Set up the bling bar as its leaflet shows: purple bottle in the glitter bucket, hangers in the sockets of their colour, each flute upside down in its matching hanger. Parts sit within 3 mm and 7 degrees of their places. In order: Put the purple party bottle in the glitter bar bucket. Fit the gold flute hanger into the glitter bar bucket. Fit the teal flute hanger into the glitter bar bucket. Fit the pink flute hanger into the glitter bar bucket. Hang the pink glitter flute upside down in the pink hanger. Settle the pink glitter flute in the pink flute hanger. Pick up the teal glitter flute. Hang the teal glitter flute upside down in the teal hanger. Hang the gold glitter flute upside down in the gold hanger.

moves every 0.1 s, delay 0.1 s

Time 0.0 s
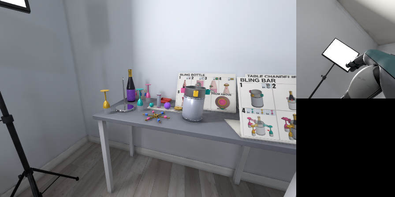C516 R480464278422554533455416531096t515488623i521606624m504606625e562544242 E508516

hold
R500499500
R500496500e500496500
R500493500e501492500
R500489500e501488499
R500486500e501485500
R500482500e501481500
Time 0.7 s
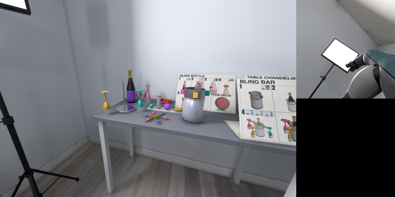C516 R480464278422554533455416531096t515488623i521606624m504606625e561543242 E508516

R500478500e499479500
R500475500e496477502
R500472500e490476505
R500474500e492477504
R500477500e498478501
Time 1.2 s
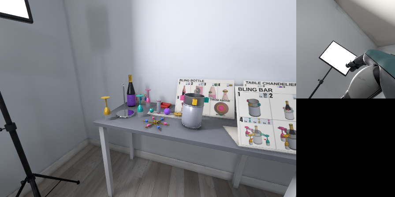C516 R480462278422554533455416531096t515488623i521606624m504606625e558542243 E508516

R501479500e502479499
R500479500e502478499
R500478500e501478500
R500477500e500478500
R500477500e499477501
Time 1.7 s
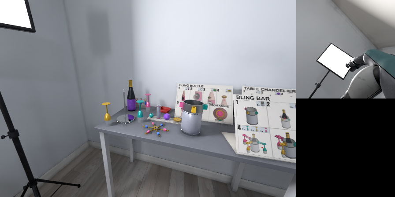C516 R480462278422554533455416531096t515488623i521606624m504606625e559542243 E508516

R500478500e501478500
R500478500e500478500
R500478500e500478500
R500479500e501478499
R500479500e502479499
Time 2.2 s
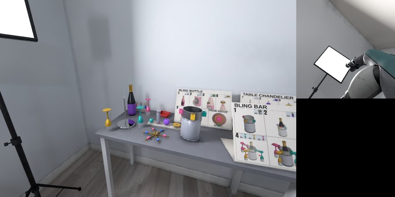C516 R480462278423554533455416531096t515488623i521606624m504606625e559542243 E508516

R501477500e499478500
R500478500e499478500
R500479500e500479500
R500479500e501479500
R500479500e502478499
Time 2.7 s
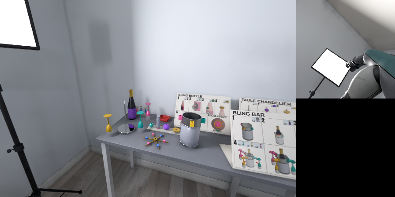C516 R480462278422554533455416531096t515488623i521606624m504606625e559542243 E508516

R500478500e500478500
R501478500e500478500
R500477500e498478501
R500478500e501478499
R500478500e502478499
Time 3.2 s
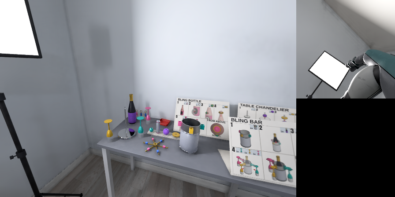C516 R480462278422554533455416531096t515488623i521606624m504606625e558542243 E508516

R500479500e502478499
R500478500e500478500
R500477500e499478501
R500478500e501478500
R500479500e501478499
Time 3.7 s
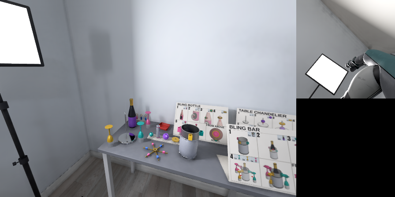C516 R480462278422554533455416531096t515488623i521606624m504606625e559542243 E508516

R500479500e501479499
R500478500e500478500
R500478500e500478500
R500478500e500478500
R500480500e503479498
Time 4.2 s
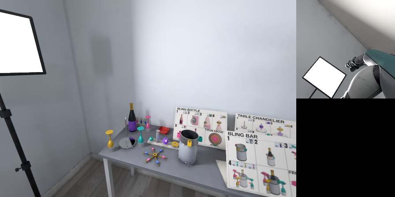C516 R480463278423554533455416531096t515488623i521606624m504606625e559542243 E508516

R500483500e508480496
R501486500e510483495
R501489500e506488497
R500494500e501494500
Re499498501
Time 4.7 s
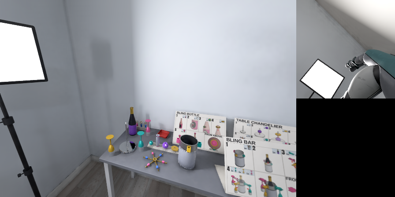C516 R480464278422554533455416531096t515488623i521606624m504606625e562544242 E508516

hold
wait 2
R500499500
R500497500e499497500
R500494500e500494500
R500490500e500490500
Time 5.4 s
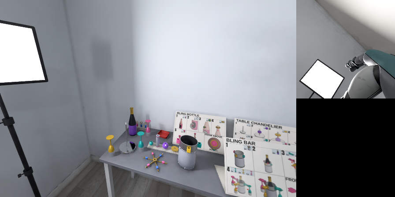C516 R480464278422554533455416531096t515488623i521606624m504606625e562544242 E508516

R500486500e500486500
R500483500e500483500
R500480500e500480500
R500476500e497478502
R500473500e493476504
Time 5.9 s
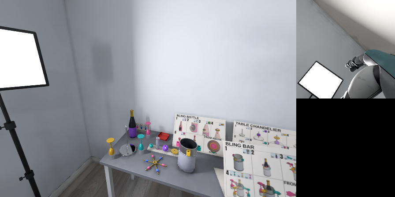C516 R480464278422554533455416531096t515488623i521606624m504606625e561543242 E508516

R500473500e492476504
R500475500e495477502
R500477500e500478500
R500479500e502478499
R500478500e501478499
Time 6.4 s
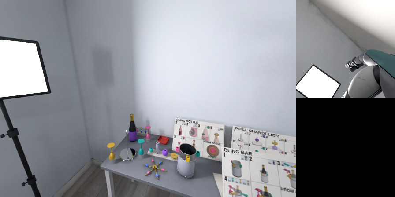C516 R480463278422554533455416531096t515488623i521606624m504606625e559542243 E508516

R500477500e500478500
R500477500e499477500
R500477500e498478501
R500478500e499478500
R500479500e502479499
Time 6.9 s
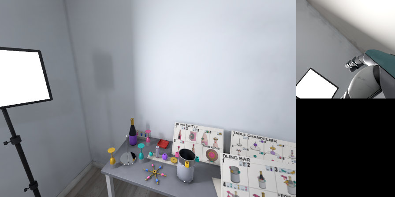C516 R480462278422554533455416531096t515488623i521606624m504606625e558542244 E508516

R500478500e500478500
R501477500e499478500
R500478500e501478500
R500479500e503478498
R501478500e501478500
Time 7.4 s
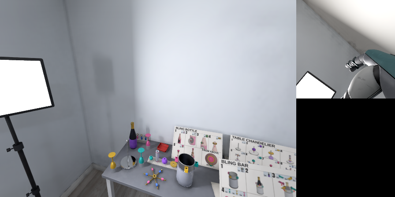C516 R480462278423554533455416531096t515488623i521606624m504606625e559542243 E508516

R501478500e499478500
R499478500e500479500
R499477500e499478500
R500478500e501478499
R501478500e500478500
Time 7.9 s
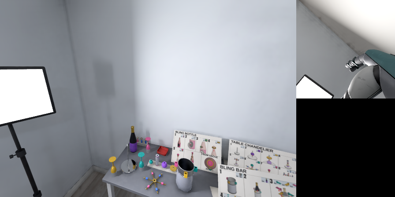C516 R480462278422554533455416531096t515488623i521606624m504606625e559542243 E508516

R501479500e501479499
R500478500e499478501
R500479500e502479499
R500477500e499478500
R500478500e500478500
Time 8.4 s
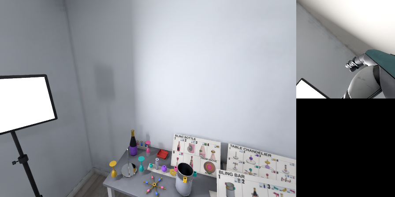C516 R480463278423554533455416531096t515488623i521606624m504606625e559542243 E508516

R500479500e501478500
R500479500e501479499
R501478500e500478500
R500478500e499478500
R500478500e501478500
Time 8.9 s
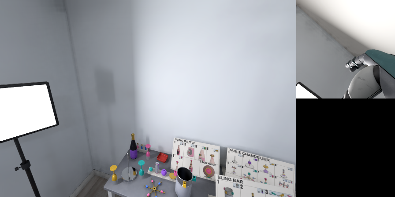C516 R480462278423554533455416531096t515488623i521606624m504606625e559542243 E508516

R500478500e501478499
R500479500e503478498
R500482500e507479496
R500485500e510482495
R501489500e506487497
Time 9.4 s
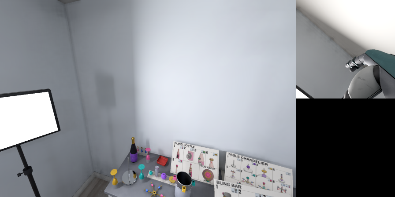C516 R480464278422554533455416531096t515488623i521606624m504606625e561543242 E508516

R501493500e501492499
R500496500e499497501
hold
hold
hold
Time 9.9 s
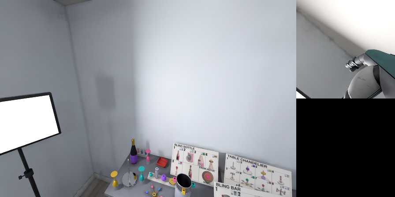C516 R480464278422554533455416531096t515488623i521606624m504606625e562544242 E508516

B501500502
B506500509
B514500521
B522501533
B530501544
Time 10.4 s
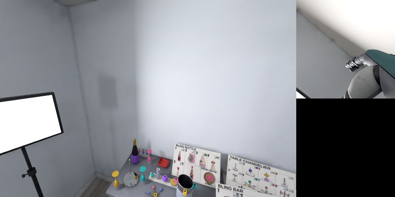C516 R480464278422554533455416531096t515488623i521606624m504606625e562544244 E508516

B536502554
R499500500 B542502563
B547503570
B551503575
B554504581
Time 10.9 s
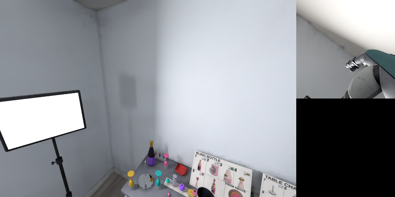C516 R480464278422554533455416531096t515488623i521606624m504606625e562544245 E508516

R499500500500500500500 B556504583
B556504584
B555504581
B553504580
B551504575
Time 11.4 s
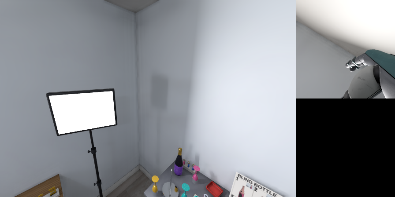C516 R480464278422554532455416531096t515488623i521606624m504606625e562544245 E508516

B546503568
B541503559
B535502550
R500500498 B528502541
B520501529
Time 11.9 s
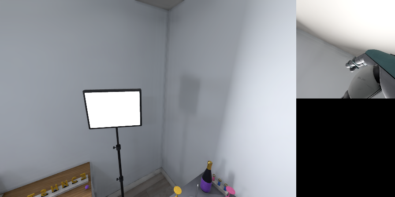C516 R480464278422554532455416531096t515488623i521606624m504606625e562544243 E508516

B512501517
R500499498
hold
hold
hold
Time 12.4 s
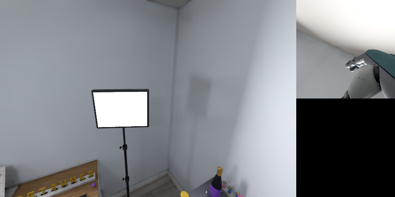C516 R480464278422554533455416531096t515488623i521606624m504606625e562544242 E508516

hold
B500500500
hold
Ri501500500m501500500
Ri502500500m502500500
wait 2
Ri501500500
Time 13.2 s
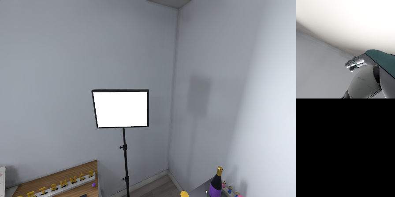C516 R480464278422554533455416531096t515488623i523606624m506606625e562544242 E508516

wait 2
R496502511499503498500t500508501i500489501m500492500
R492505525498507496500t500511501i500485501m500488500
R487509541497511493500t500514501i500487500m500488500
R487513552496514492500t500512500i500489500m500488500
R491519560495515492500t500512500i500495500m500488500
